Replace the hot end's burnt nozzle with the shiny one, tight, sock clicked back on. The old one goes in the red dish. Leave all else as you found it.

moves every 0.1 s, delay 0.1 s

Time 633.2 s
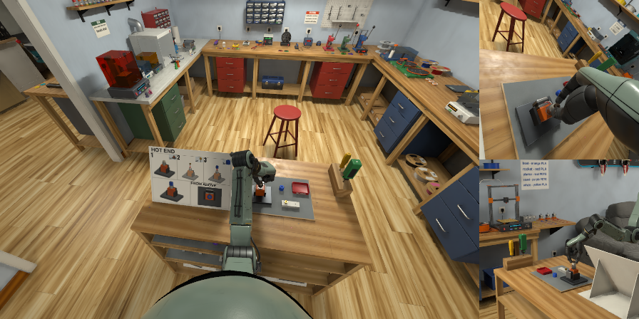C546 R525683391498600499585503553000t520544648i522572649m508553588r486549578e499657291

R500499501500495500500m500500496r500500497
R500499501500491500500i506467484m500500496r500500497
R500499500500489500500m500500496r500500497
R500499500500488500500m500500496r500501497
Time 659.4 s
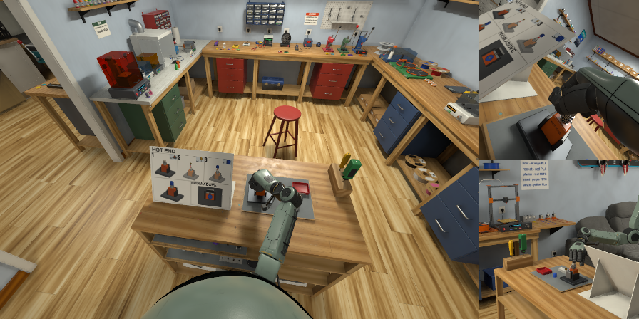C546 R519692393479591537456458579000t545577622i527551577m507548577r486545570e513665273

Rm500496504
R501525502497506504500m500496503r500500502
R499525503497514504500
R499525503498518505500
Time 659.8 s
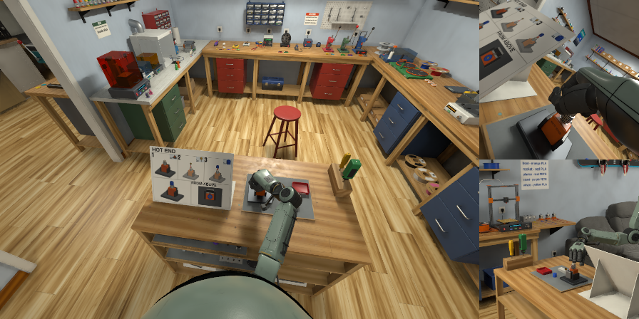C546 R519692394483591538462458582000t545577622i527551577m507548577r487546570e510666270

R499525504498518505500m500496503
R499525504498518504500
R500525504498519504500r500499502
R500525504499518505500
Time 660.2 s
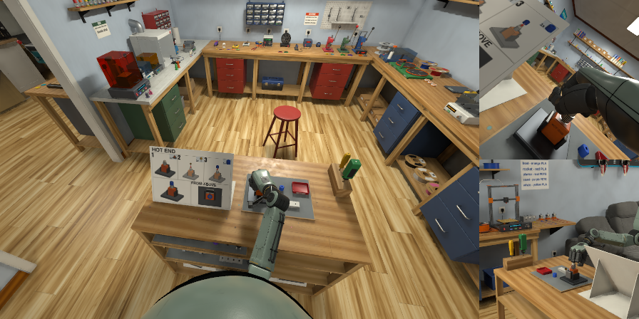C546 R519692396494591542487458590000t545577622i527551577m507546576r487546570e505668264

R500525503499517505500m499498504
R500525502499512504500m499499504
hold
Rm500500504
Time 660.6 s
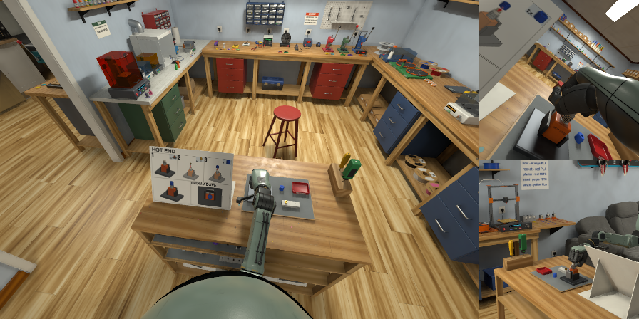C546 R519692397502590543507457590000t545577622i527551577m507545576r487546571e502669262

hold
Rm500501505r500498500
R499526499498495504500
R499528498498488504500m500501505
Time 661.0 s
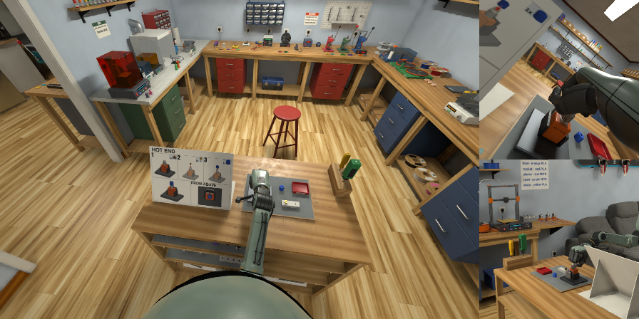C546 R519692397501590543505457590000t545577622i527551577m507546576r486546571e502669262

R499530496498483504500m500501505
R499532496498481504500m500502505r501498500
R499533496498481504500
R499532495497481504500
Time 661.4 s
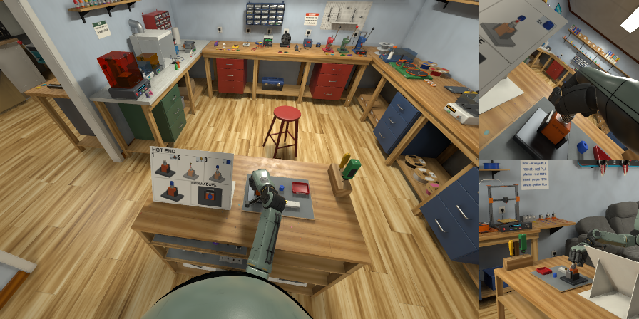C545 R519692396491590542481457588000t545577622i527551577m508549576r487546570e506668266

R499532495497480505500r500497501
R499531495498480506500m499499505
R500531495497480506500
R500531495497480505500m498498505
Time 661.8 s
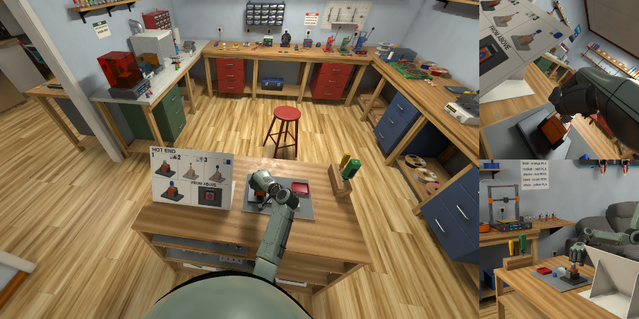C545 R519692394481591537456458580000t545577622i527551577m508550577r487545570e512665274

R500531495497480505500m498497504
R500531495496480505500
R501531495495481505500
R501531495495481506500m499496504
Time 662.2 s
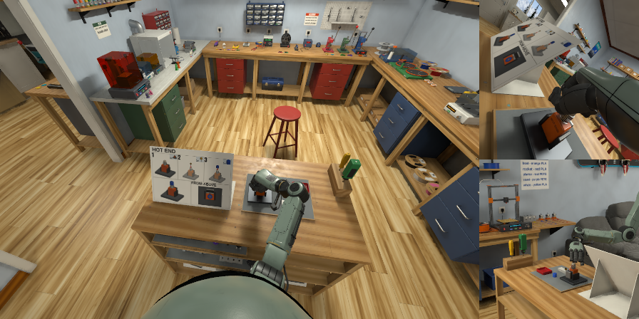C545 R519692392472591530435459564000t545577622i527551577m507550577r486545570e519660283

R500531496496485506500
R499531498496492505500m499496504r501498502
Rm499496503
Rm499495503
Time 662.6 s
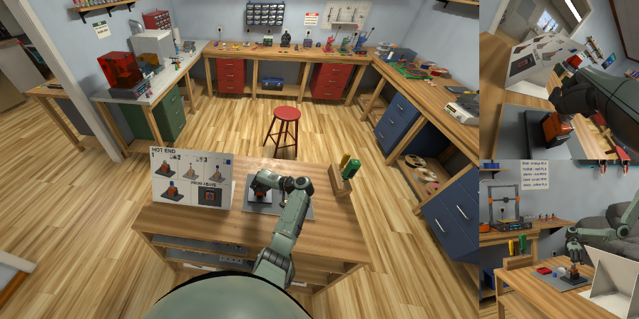C545 R519692391469591526427459554000t545577622i527551577m507549577r487545570e523656289

Rr501498503
R499529499
R499524499
R499520499495500505500m500496502r500499503
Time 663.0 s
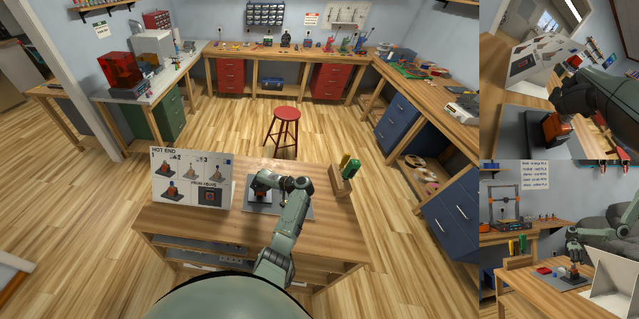C545 R519692391468591525427459555000t545577622i527551577m507548577r487543570e523656289

R499516499m500496502r500500503
R499512499
R499508499m500496501
R499504499r500501502
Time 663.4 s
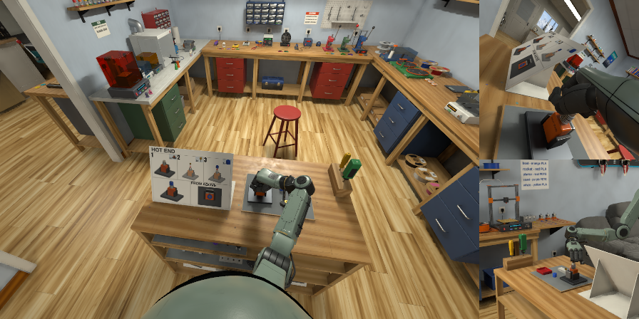C546 R519691389467591523427460555000t545577622i527551577m507546579r487543571e523656287

R499500500m500497500
R498494500499502502500m500500499
R498488501500505502500m500501498r500501501
R498485501500506501500m500503499r500501499
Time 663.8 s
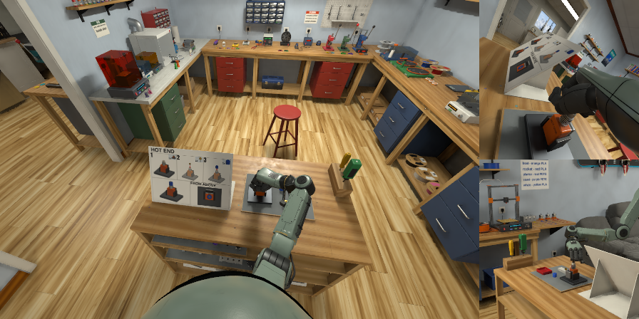C546 R518688388465591523430459559000t545577622i527551577m507545578r487544573e522657285

R499486501500507501500m500503499r500501498
R499489501500505501500m500503500
R500495501500502500500
Rm500501500
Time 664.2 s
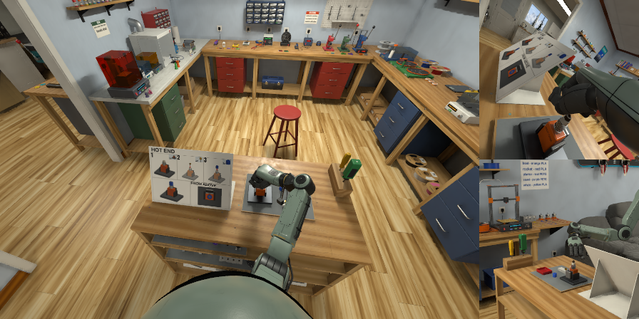C546 R518683389467591525435458564000t545577622i527551577m507548577r487545571e520658283

hold
hold
hold
R499503501500509500500
R498505503500517500500
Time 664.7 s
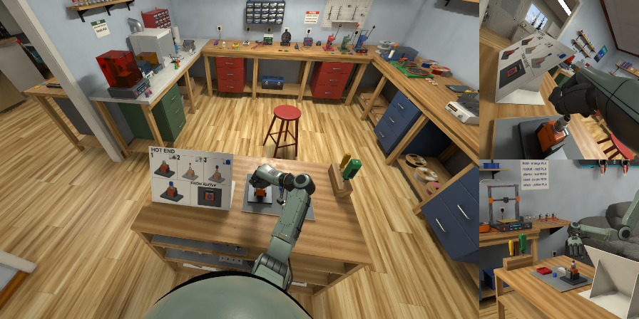C546 R518684389468591527439459567000t545577622i527551577m507548577r487545571e519659281

R498505504500519500500
R498504504501519500500
R498505504501519500500
R499505504501519500500
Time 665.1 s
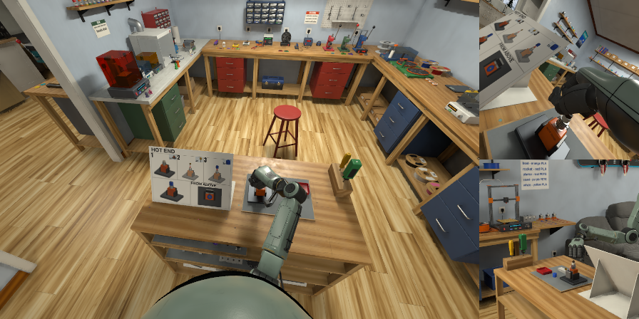C546 R518686391477591535461459582000t545577622i527551577m507548577r487545571e512665271

R499505505501519499500
R499505505500519499500
R500505504500519500500
R500505504501519500500
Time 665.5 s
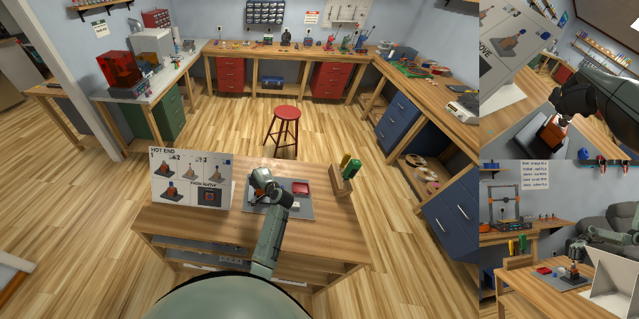C546 R518688394488591539486459590000t545577622i527551577m507548577r487545571e506667264

R500504504501519499500
R500504504500518499500
R500505503500511499500
R499508501
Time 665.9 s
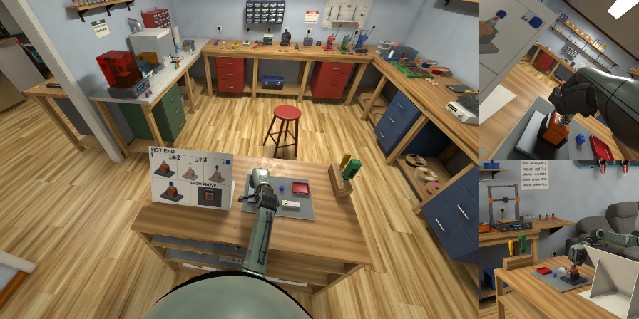C546 R519690395498591541507459591000t545577622i527551577m507548577r487545571e502669261

R500510500
R500512499
R500517499500500500500
R500523499
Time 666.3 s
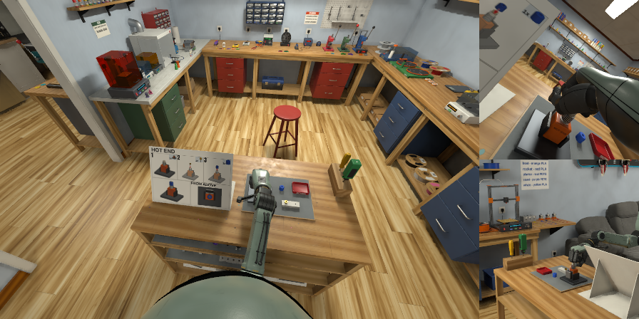C546 R519692396500590543507457590000t545577622i527551577m507549576r487546570e502669261

R499528499m500499501
R499531499498500502500
R499532498
R499532498m500498502r500498502
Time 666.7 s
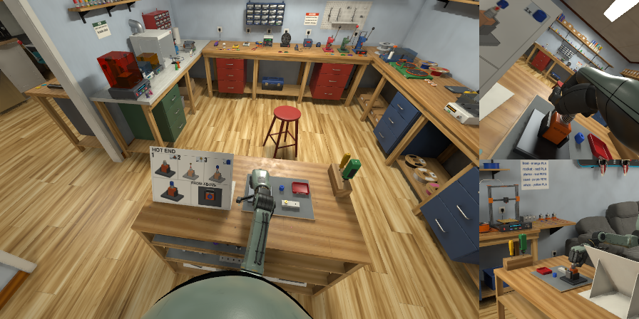C546 R520692397502590544507456590000t545577622i527551577m507550575r487547569e502669262

hold
hold
R499532497498492505500m500497503r500498503
R498532495498484505500r500497503
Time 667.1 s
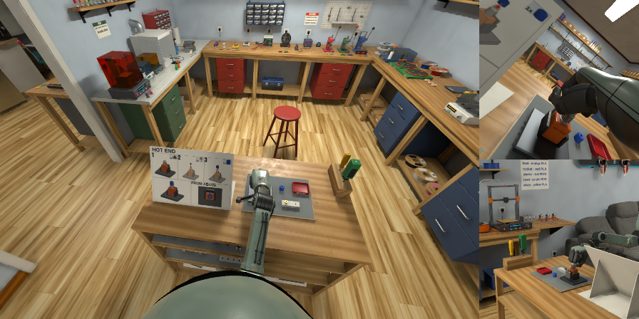C546 R520692397501590543503457590000t545577622i527551577m507550575r486546569e503669263

R499532494498481504500
R499532494498481505500m499497503r501497503
R499531496498487505500m499496504r501498503
hold
